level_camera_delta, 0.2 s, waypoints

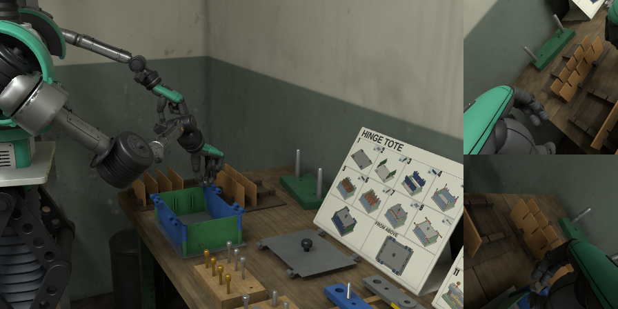R -78 569 1525, 3 100 2, 58 -4 81, 16, tips 15 30 124, 24 61 126, 6 60 125, -10 43 56, -22 41 51. L -194 462 1763, 0 100 0, -100 0 1, 31, tips 15 -24 124, 23 -70 125, 6 -70 125, -10 -40 66, -21 -39 59. Base. Camera 664, 0 31 95, 100 0 0

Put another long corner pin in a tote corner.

R500500500500500500506t500498500i500503500m500506500r500499505l501499504 L500500500500500500499t500500500i500500500m500500500r500499500l500500500
